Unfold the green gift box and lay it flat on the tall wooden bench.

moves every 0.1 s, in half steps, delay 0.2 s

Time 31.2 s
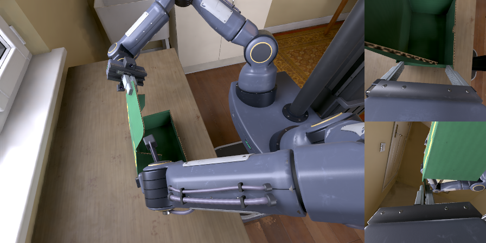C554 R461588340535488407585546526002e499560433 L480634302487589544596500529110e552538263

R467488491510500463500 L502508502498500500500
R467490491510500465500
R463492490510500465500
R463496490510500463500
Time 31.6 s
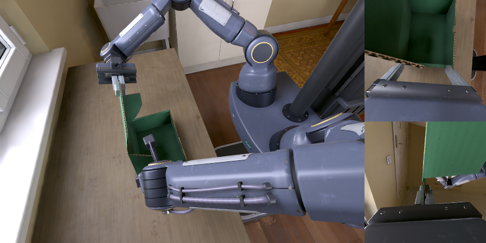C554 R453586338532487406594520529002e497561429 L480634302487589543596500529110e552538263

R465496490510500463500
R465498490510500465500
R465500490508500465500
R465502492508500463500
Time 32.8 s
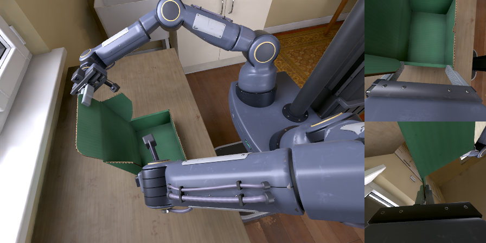C554 R430591331521489403577440523002e488573414 L480634302487589544596500529110e551538263

R487510495504500480500
R500498498500500498500
R514488501495500513500
R526482504492500525500
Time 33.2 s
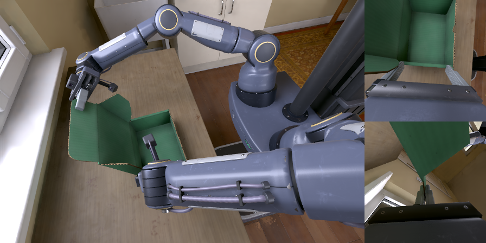C554 R426593330520490402569430521002e486576411 L480634302487589544596500529110e552538263

R533480507489500532500
R535482510488500534500
R535484510488498534500
R535486510488498534500
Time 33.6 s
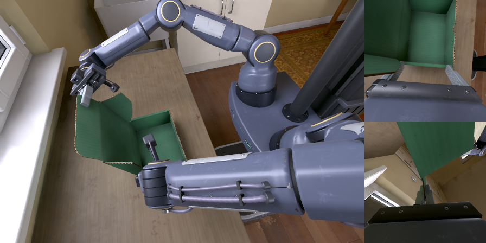C554 R432589332522489403582449524002e489571416 L480634302487589544596500529110e551538263

R537486510489498532500
R533490509491500529500
R527492506492500525540
R516496504495498515540
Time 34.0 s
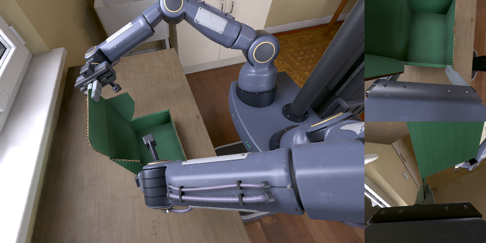C554 R439587334525487404592472528002e492567421 L480634302487589544596500529110e551538263

R506498501499498504540
R502498500500500500540
R502498500500500500540
R502500500500500500537
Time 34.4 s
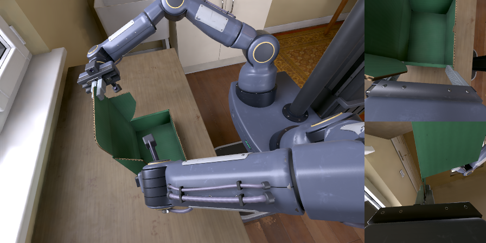C554 R441586335526487404594479528012e492566422 L480634302487589544596500529110e551538263

hold
hold
hold
hold
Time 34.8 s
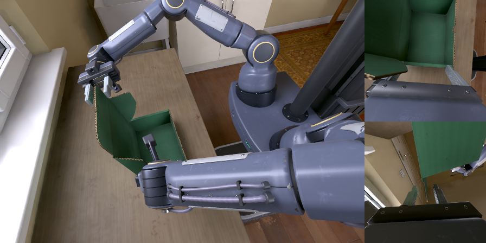C554 R441586335526487404594479528049e492566422 L480634302487589544596500529110e551538263

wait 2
R497500522 L508502492498500500497
R490500545500500500497 L511498486498500500495
R488502553500500500507 L511492486500502500500
R490502551500500500505 L509486488500502500490
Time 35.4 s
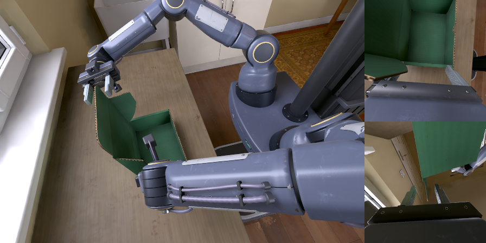C554 R440587338526487404594479528049e492567424 L481634301487589543595500530110e552538263

R494502544 L507486489500500500497
R496502538500498502500 L507486489
R499500533501498515500 L507486489
R504500526502496529500 L506484491500498500493
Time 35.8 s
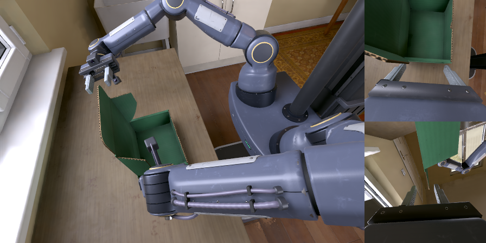C554 R437587348526487404594479528044e493568427 L482632299487589543596500529100e555536262

R507498524502496535500 L506482491502492500500
R509502525502496535497 L504482493502488500488
R512500527502496537500 L502480492502484500500
R514500528502496535500 L502478492500484500484
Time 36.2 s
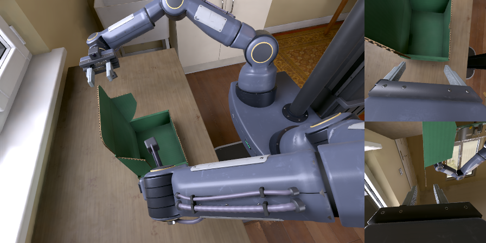C554 R438588354530494405595499530041e493568428 L483628296485589543594500533102e558535263

R517500526502496535500 L503476488500484500500
R519502523502496535500 L505476489502484502496
R521502523502496537500 L504476491502482502500
R521498523502496537503 L504476491502482500496
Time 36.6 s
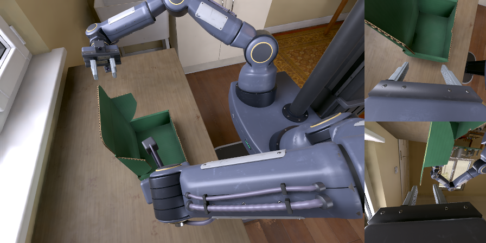C554 R440588360533504406591524533041e496565431 L483624294480589542590499544082e563532264

R519500523502496535500 L502474492502484500500
R520500521502496535497 L502474492500484500495
R522500521502496537500 L504474493500484500500
R522500521502496535500 L504476493502484500496
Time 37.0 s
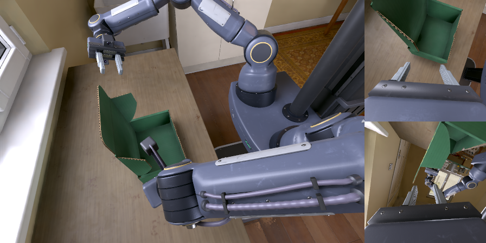C554 R444589365533514407581547536044e500559434 L483619293474588540583500555073e568529266

R519500517502496535500 L503476495502484500500
R517500514502496535496 L503478497502484500496
R516500512502496537500 L501480496502484500500
R514500509502496537500 L501482494500484500496
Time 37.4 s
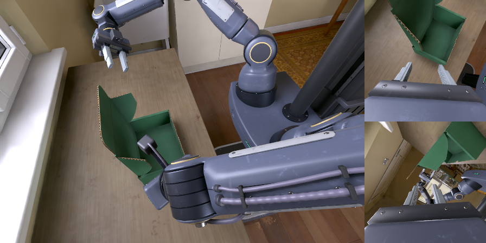C554 R448589369531524408564567539036e505554437 L484614291470588537576499565065e572526268

R511500505504496536500 L501482496500484500500
R507500504505496534500 L502484498502484500497
R506502501509494533500 L500486500502484500500
R506506501516492530503 L498488502502484500497
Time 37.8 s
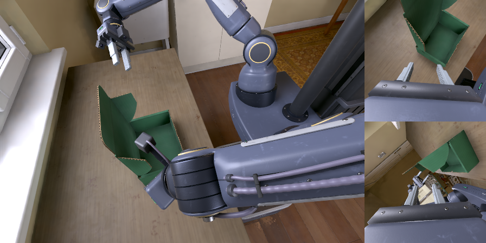C554 R450589371526533409542581542036e510549438 L484610290465587534568499574058e576525270

R507506497518490529500 L498488502500484500500
R505506495520490529500 L498488502500484502497
R506504493520490529495 L497488503502482502500
R506504491520490529500 L497488505502484500497
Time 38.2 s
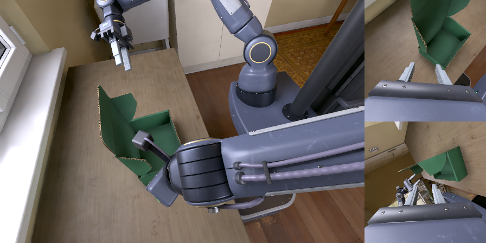C554 R451591371522548415520583552039e513544436 L483607291461587530558498582052e578524271

R507506489520492531500 L494488507502484500500
R507508487518492531500 L492488506502484500500
R507508485518490529500 L494490507500484500500
R505508485520490529500 L492488508500484500495
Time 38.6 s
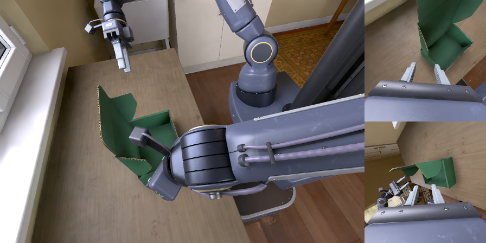C554 R452592368514564425497576565033e518538434 L481605292457586526547497588049e579523273

R505508485520492531500 L490488510502482500500
R505508485518492529500 L490490508502482502497
R506508483520490529503 L490492508500484502500
R504508482520490531500 L490492510500484500497
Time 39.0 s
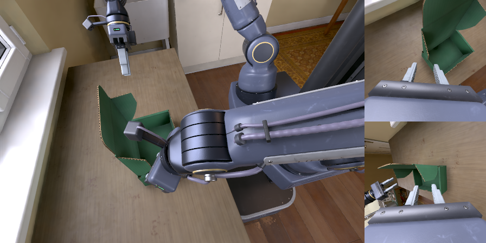C554 R453594365504576435477564573033e523534431 L479603294454586521535496594041e578522274

R504508482518492531500 L490492508502484500500
R504508484518492529497 L490494508502484500497
R504508484520492529500 L490494508502484500500
R504508484520492529500 L488494508500484500500
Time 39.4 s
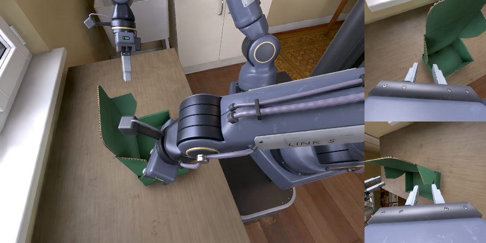C554 R453596361490584446459546579036e528530428 L476601295451586515524496597035e577522276

R503510486520490529500 L490494506500484500500
R501512488518490531500 L490496506502484500495
R500510490518492531500 L491498504502484502500
R500510492518492529500 L491498504500484502500
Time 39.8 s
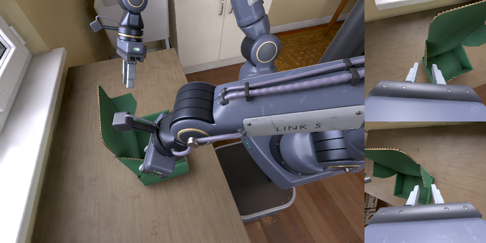C554 R453599358474587457445523580030e532527425 L474600297450586510512495599030e575522278

R500512490511494517500 L491502504500490500500
R498516489 L487508505
R494522488 L485518505
R491526486 L485526503
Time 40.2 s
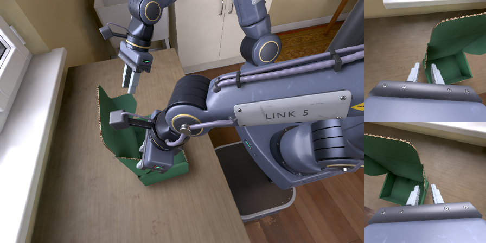C554 R453602356462585464439506579030e532526423 L471601298449586506502495600030e572522280

R489530485 L484532500
R487532487 L484536500
R483534486 L484538500
R482532488 L485536501
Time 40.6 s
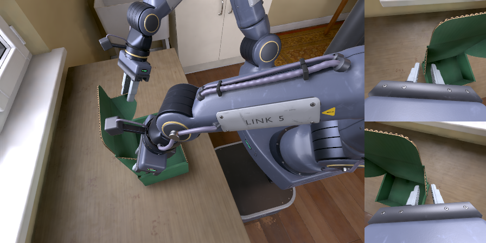C554 R450608353462585464439506579030e527528420 L467607298449586506502495600030e565523280

R489520493 L492522500
hold
L504498501
hold
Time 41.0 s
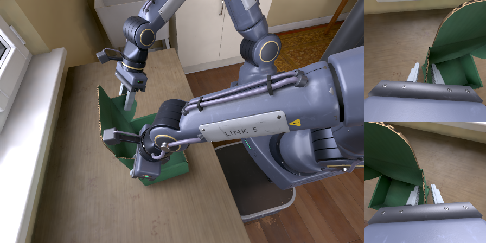C554 R447614351462585464439506579030e523530418 L464614298449586506502495600030e561525281

R502498498500500500496 L500500500500500500496
hold
L502498500
hold
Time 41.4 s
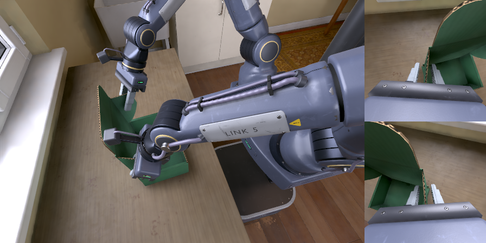C554 R447614350462585464439506579030e523530418 L464614298449586506502495600030e561525281

R502498500500500500506
R502500500500500500506 L502498500500500500496
R502500500500500500506
R502498500500500500506 L502500500500500500496
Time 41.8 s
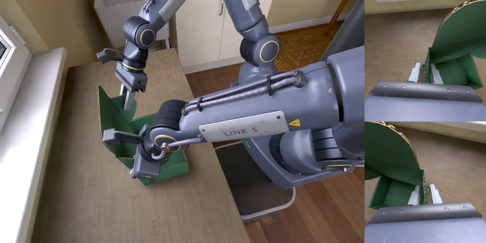C554 R447614350462585464439506579022e523530418 L464614298449586506502495600022e561525281

R502498500500500500506
R502498500500500502506 L502498500500500500496
R502498500500500502506
R502498500500500500506 L502498500500500500496
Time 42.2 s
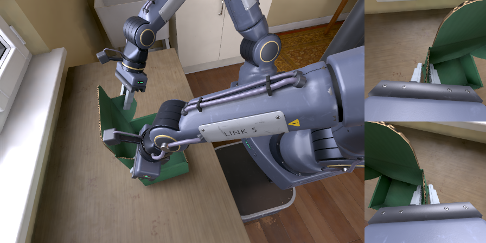C554 R447614350462585464439506579014e523530418 L464614298449586506502495600014e561525281

R502498500500500500506
R502498500500500500506 L502498500500500500497
R502498500500500500506
R502498500500500500506 L502498500500500502497
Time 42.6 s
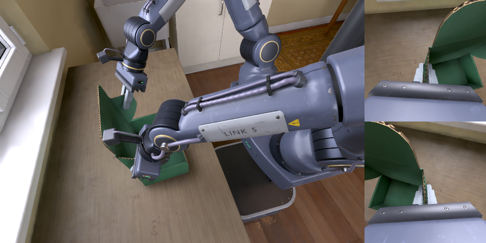C554 R447614350462585464439506579006e523530418 L464614298449586506502495600004e561525281

R502500500500500500506
R502500498500500500506
hold
hold
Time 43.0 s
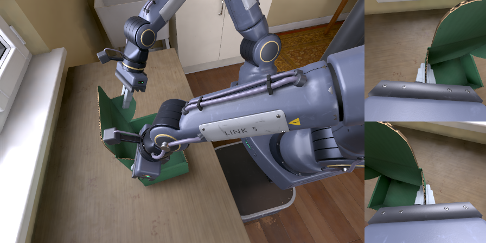C554 R447614351462585464439505579003e523529418 L464614298449586505503495600002e561525281

R504498501 L502500500502500500506
R504498501498496498500 L502498500502506500500
R503498503497488497500 L502498498504512501500
R503498505496480499500 L503498497504520501500
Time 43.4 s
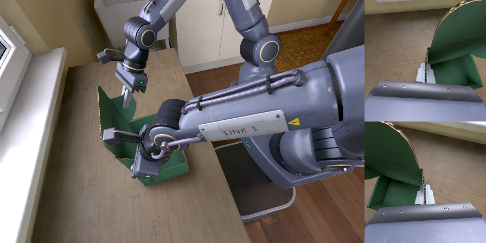C554 R447614351462585464438505578003e523530418 L464614298449586506504495600002e561525280

R505498507494474499500 L503498495505528503500
R505498507494470499500 L506496493507534504500
R503498507495468497500 L504496493508536502500
R503498507495468497500 L502498492506536501500
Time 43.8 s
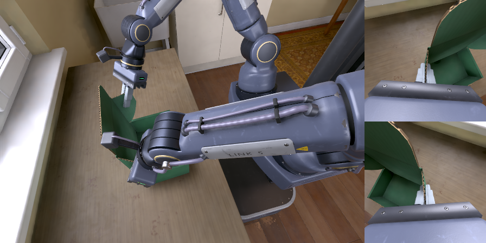C554 R448614352471585455424508564003e520533425 L465613297451585520525492597003e562528272

R503498507492468498500 L502498492507534504500
R503498507492468498500 L504498493507536504500
R503500507492468498500 L504498493508536502500
R501500506492468498500 L502498492508536502500
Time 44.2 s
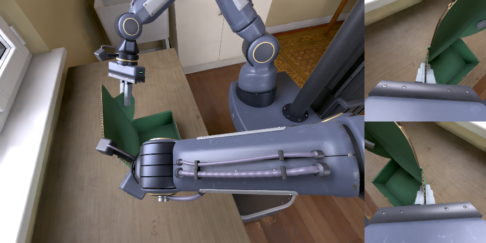C554 R448614353485583447410511543003e515539431 L465613296458584535551489585003e561533263

R499500506492466498500 L501498494508536502500
R499500506493466496500 L501500494510536502500
R501500506493468496500 L499500494510536502500
R501500506494468499500 L499500494508536502500
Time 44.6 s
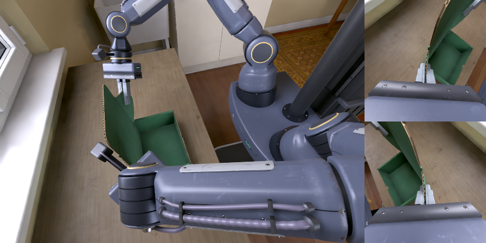C554 R448614354501581441402513518003e509547433 L465614295470582549573487567003e556540257

R501500506494466499500 L499500494508536502500
R501502506493466496500 L499502494508538502500
R499502504493466496500 L499502494508538502500
R501500504494468499500 L499500496508536502500
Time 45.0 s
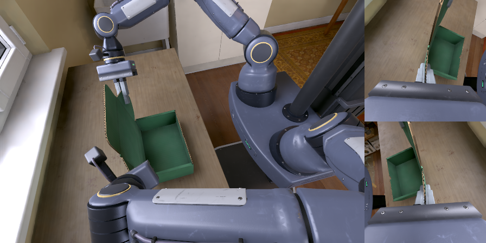C554 R448614354517578440401515492003e502555432 L464614294484579559589485544002e549548253

R503500505494466499500 L501500496508536502500
R503500503495466497500 L500500498508536502500
R502502502495466497506 L498500498506536501500
R502502502494466499500 L498500498506538501500
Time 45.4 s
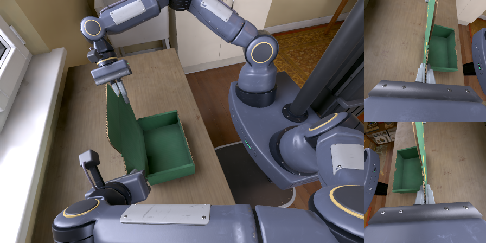C554 R448614354533576444407515467003e496562428 L464614293501576564597485517002e541556252

R502502502494468499500 L498502498506536501500
R504500501496470499500 L500502500506534501500
R504500501496472499500 L500500500506530499500
R502500500498476500500 L500500500504524499500
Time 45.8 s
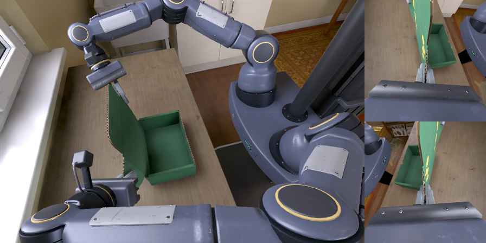C554 R448614354546573450418514445003e490569420 L463614293517574565598486490002e531565256

R502500500498482500500 L502500500502520500500
hold
L504500501500504500500
hold
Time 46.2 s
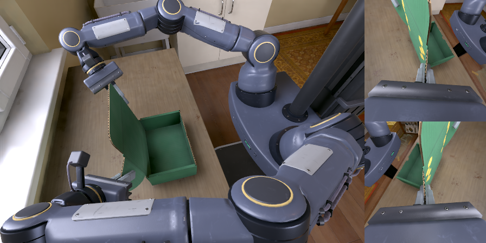C554 R448615353553572455426513434003e488573414 L462615294526572564596486476002e525570261

L502500500500498500500
R503498503502510500500 L506500499498488500500
R507498506504522501500 L509500498496478499500
R511498507506530501500 L513498499496470499500
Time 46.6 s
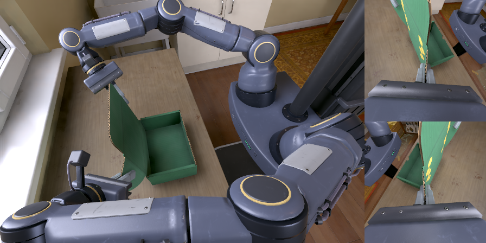C554 R448615353552572454424514436003e489572415 L462614294524573564597486479002e527569260

R509498506506534501500 L511500498496466499500
R509498506506534501500e526474547 L511500498497466497500
R509498506506532501500 L511500498497468497500
R505500505504522501500 L509500498498478500500
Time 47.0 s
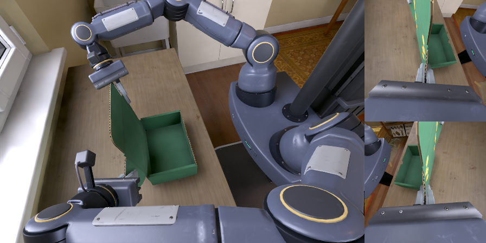C554 R450614354539575446411515457003e494564427 L464614294509575565599485503002e536560254

R503500503502514500530 L507500497498486500530
hold
hold
R502498502500502498500 L502500500
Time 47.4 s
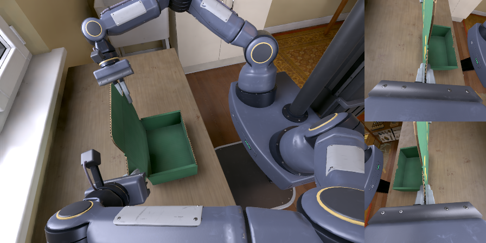C554 R450614355532576443407515467003e497561430 L465614293502576565598485514009e541557252

hold
hold
L502498500500498500500
hold
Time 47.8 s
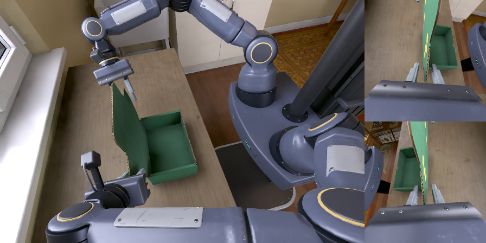C554 R450614355532575443407516468033e497561431 L465614293502576565598485514032e541557252

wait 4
R504498499
hold
hold
hold
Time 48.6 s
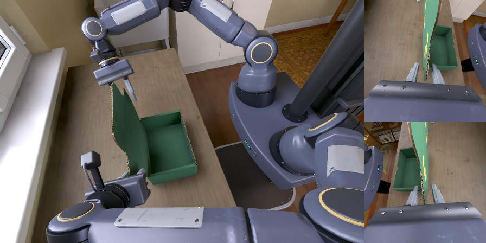C554 R451614355532575443407516468033e498561431 L465614293502576565598485515032e541556252

R489472522 L499472477
R478446542 L498446454
R477436546 L499438449
R482442541 L502444453
